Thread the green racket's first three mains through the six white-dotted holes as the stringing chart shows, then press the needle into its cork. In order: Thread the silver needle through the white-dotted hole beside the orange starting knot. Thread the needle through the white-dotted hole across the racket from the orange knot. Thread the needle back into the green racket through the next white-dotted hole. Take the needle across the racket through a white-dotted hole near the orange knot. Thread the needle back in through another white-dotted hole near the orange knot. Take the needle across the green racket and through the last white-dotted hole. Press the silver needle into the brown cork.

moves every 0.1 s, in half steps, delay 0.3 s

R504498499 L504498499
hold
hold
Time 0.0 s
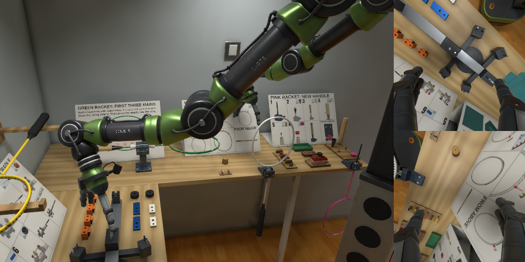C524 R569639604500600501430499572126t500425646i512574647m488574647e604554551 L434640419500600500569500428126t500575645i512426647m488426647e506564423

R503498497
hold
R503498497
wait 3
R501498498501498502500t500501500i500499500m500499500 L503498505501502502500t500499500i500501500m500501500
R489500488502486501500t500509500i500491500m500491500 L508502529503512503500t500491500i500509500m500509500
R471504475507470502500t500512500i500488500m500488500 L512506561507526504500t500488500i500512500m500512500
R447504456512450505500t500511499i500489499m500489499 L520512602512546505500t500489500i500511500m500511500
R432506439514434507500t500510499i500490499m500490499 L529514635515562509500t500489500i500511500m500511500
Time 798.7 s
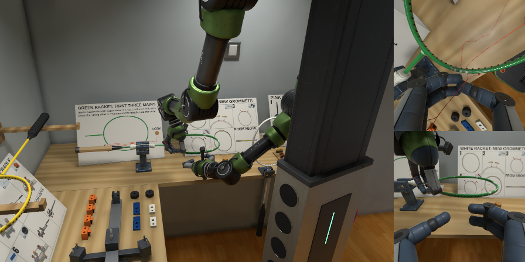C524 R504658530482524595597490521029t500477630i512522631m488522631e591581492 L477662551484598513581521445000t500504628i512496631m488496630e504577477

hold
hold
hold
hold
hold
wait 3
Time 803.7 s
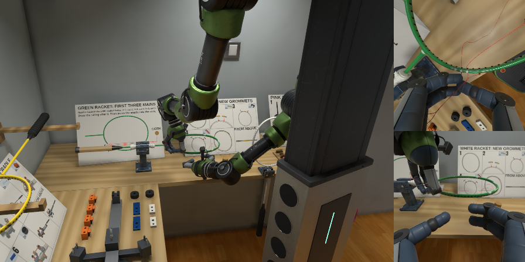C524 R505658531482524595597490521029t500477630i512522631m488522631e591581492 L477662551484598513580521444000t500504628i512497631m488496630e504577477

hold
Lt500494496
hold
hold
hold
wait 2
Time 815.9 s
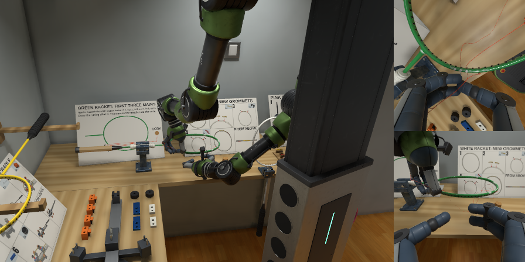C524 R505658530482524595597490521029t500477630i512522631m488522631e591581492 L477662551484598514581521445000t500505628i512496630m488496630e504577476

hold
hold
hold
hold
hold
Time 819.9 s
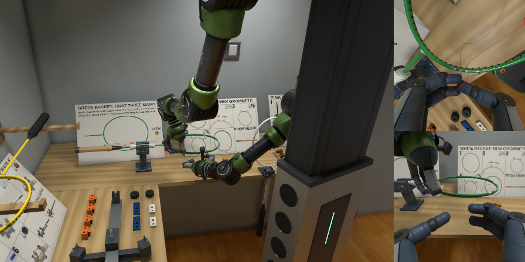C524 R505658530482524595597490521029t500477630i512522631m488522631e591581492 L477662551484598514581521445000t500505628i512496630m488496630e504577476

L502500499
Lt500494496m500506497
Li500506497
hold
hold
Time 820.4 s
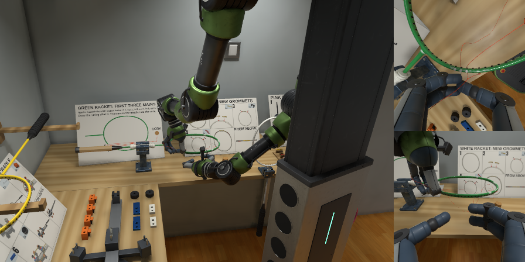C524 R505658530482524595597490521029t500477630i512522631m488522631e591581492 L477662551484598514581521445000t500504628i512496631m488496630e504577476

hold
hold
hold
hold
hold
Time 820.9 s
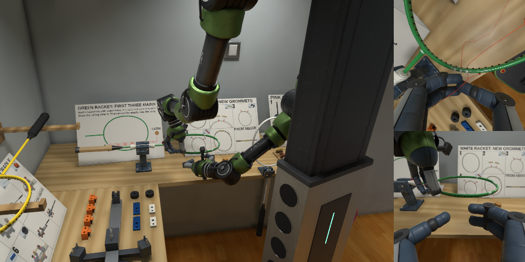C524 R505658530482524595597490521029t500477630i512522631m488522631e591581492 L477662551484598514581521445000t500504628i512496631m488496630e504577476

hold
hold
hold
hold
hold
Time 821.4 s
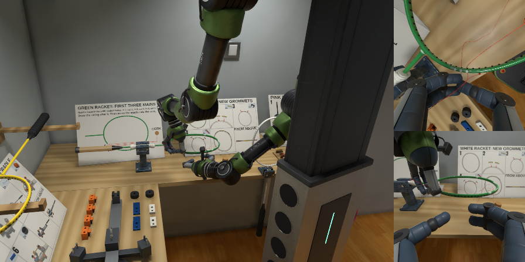C524 R504658530482524595597490521029t500477630i512522631m488522631e591581492 L477662551484598514581521445000t500504628i512496631m488496630e504577476

hold
hold
L501498498
hold
L499498496
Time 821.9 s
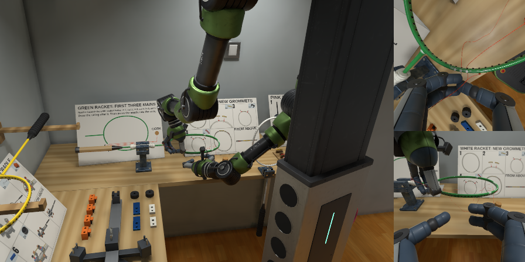C524 R504658530482524595597490521029t500477630i512522631m488522631e591581492 L477662551484598514581521445000t500504628i512496631m488496630e504577476

L498498494
L498500492
L498500492
L498500494
L498500494
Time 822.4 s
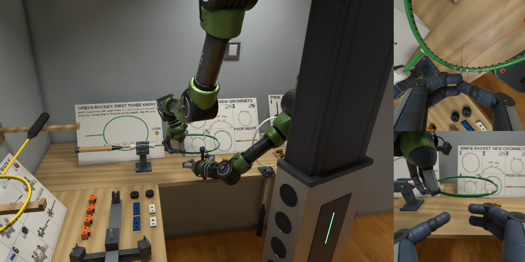C524 R505658530482524595597490521029t500477630i512522631m488522631e591581492 L477662550484598514581521445000t500504628i512496631m488496630e504577476

hold
hold
hold
hold
hold
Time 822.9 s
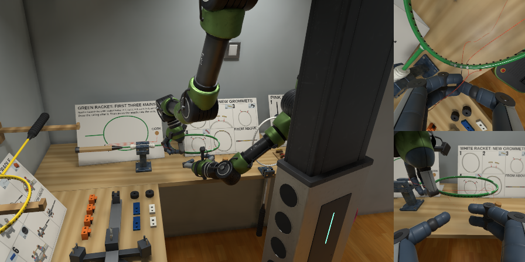C524 R505658530482524595597490521029t500477630i512522631m488522631e591581492 L476662550484598514581521445000t500504628i512496631m488496630e504577475

hold
hold
hold
hold
hold
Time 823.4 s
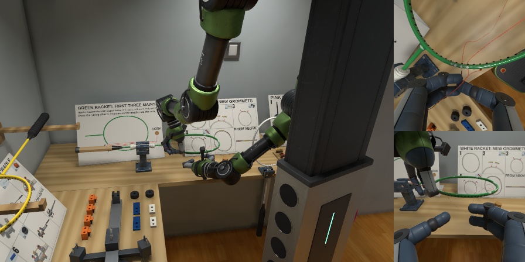C524 R505658530482524595597490521029t500477630i512522631m488522631e591581492 L476662550484598514581521445000t500504628i512496631m488496630e504577475

hold
hold
hold
hold
hold
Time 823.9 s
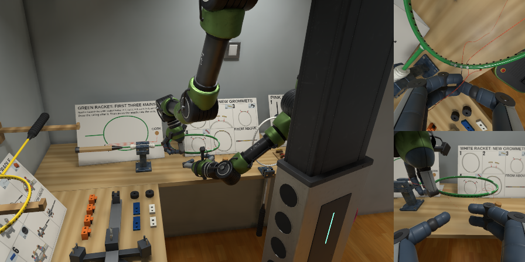C524 R504658530482524595597490521029t500477630i512522631m488522631e591581492 L476662550484598514581521445000t500504628i512496631m488496630e504577475

hold
hold
hold
hold
hold
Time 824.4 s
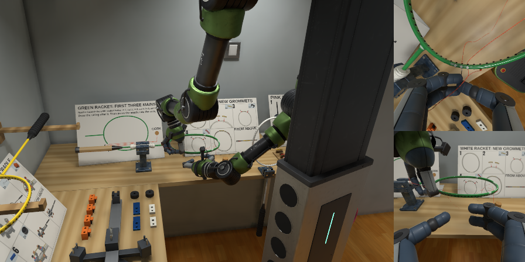C524 R504658530482524595597490521029t500477630i512522631m488522631e591581492 L476662550484598514581521445000t500504628i512496631m488496630e504577475

hold
hold
hold
hold
hold
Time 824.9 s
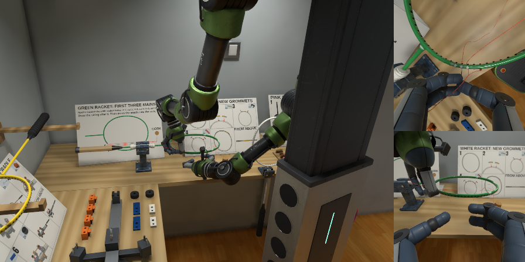C524 R505658530482524595597490521029t500477630i512522631m488522631e591581492 L476662550484598514581521445000t500504628i512496631m488496630e504577475

hold
hold
hold
hold
hold
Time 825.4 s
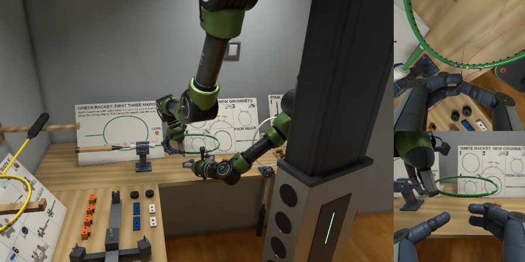C524 R505658530482524595597490521029t500477630i512522631m488522631e591581492 L476662550484598514581521445000t500504628i512496631m488496630e504577475

hold
hold
hold
hold
hold
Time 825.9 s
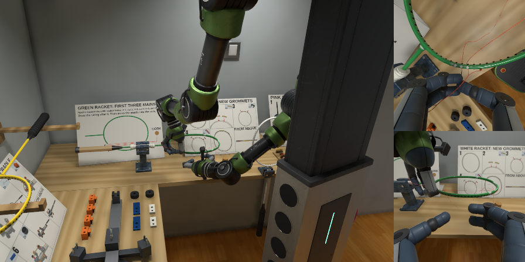C524 R504658530482524595597490521029t500477630i512522631m488522631e591581492 L476662550484598514581521445000t500504628i512496631m488496630e504577475

hold
hold
hold
hold
hold
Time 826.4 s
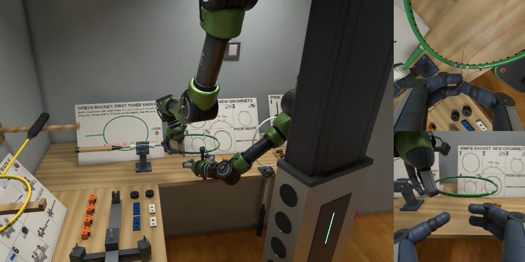C524 R505658530482524595597490521029t500477630i512522631m488522631e591581492 L476662550484598514581521445000t500504628i512496631m488496630e504577475

hold
hold
hold
hold
hold
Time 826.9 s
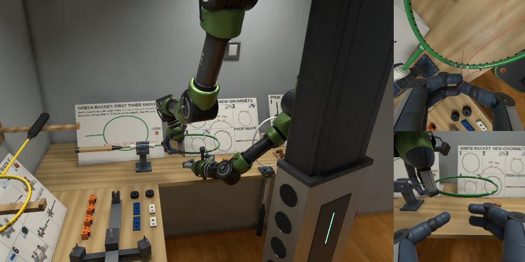C524 R505658530482524595597490521029t500477630i512522631m488522631e591581492 L476662550484598514581521445000t500504628i512496631m488496630e504577475

hold
hold
L501498498
L501498496
L498498494
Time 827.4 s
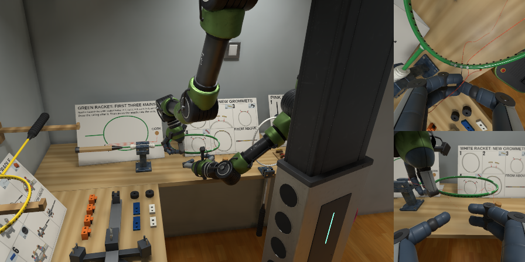C524 R505658530482524595597490521029t500477630i512522631m488522631e591581492 L476662550484598514581521445000t500504628i512496631m488496630e504577475

L498498492
L498498492
L498498492
hold
hold
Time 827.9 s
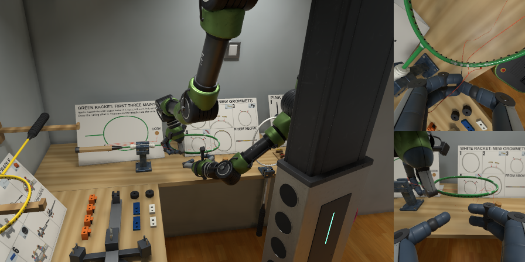C524 R505658530482524595597490521029t500477630i512522631m488522631e591581492 L475662549484598514581521445000t500504628i512496631m488496630e504578475

hold
hold
hold
hold
hold
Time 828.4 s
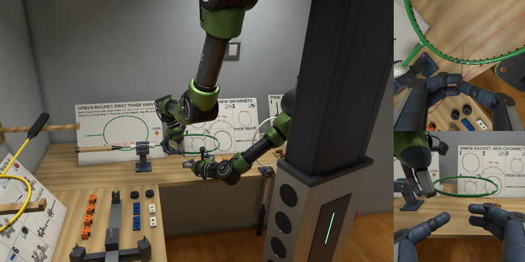C524 R505658530482524595597490521029t500477630i512522631m488522631e591581492 L475662548484598514581521445000t500504628i512497631m488496630e504578474

hold
hold
hold
hold
hold
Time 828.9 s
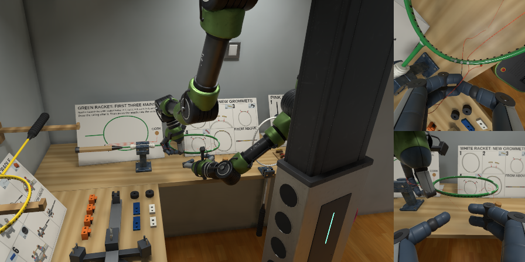C524 R504658530482524595597490521029t500477630i512522631m488522631e591581492 L475662548484598514581521445000t500504628i512497631m488496630e504578474

hold
hold
hold
hold
hold
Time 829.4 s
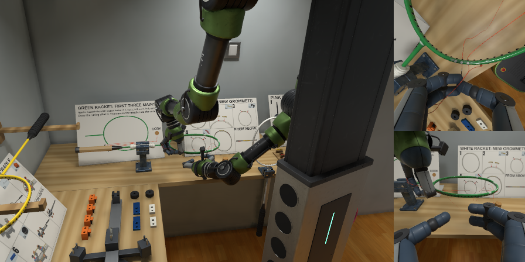C524 R504658530482524595597490521029t500477630i512522631m488522631e591581492 L475662548484598514581521445000t500504628i512497631m488496630e504578474

hold
hold
hold
hold
hold
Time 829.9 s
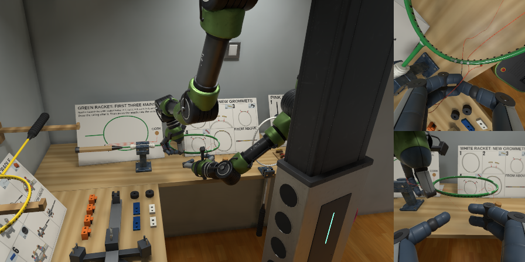C524 R504658530482524595597490521029t500477630i512522631m488522631e591581492 L475662548484598514581521445000t500504628i512497631m488496630e504578474

hold
hold
hold
hold
hold
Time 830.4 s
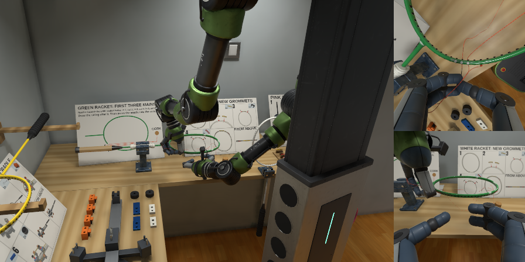C524 R504658530482524595597490521029t500477630i512522631m488522631e591581492 L475662548484598514581521445000t500504628i512497631m488496630e504578474

hold
hold
hold
hold
hold
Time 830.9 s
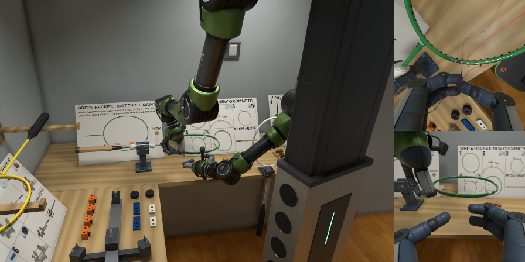C524 R504658530482524595597490521029t500477630i512522631m488522631e591581492 L475662548484598514581521445000t500504628i512497631m488496630e504578474

hold
hold
hold
hold
Lt500495497i500504497m500505497
